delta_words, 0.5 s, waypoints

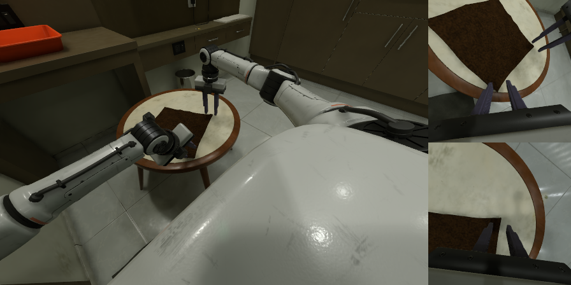R -15 461 617, 0 100 0, 96 0 -29, 38. L -99 454 362, 16 83 53, 70 -47 54, 38. Camera 978, 0 75 66, 100 0 0

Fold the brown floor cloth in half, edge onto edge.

R right 3 up 5 near 4 tipaway 0 L right 9 up 5 away 8 tipaway 7 cw 27 tipleft 17
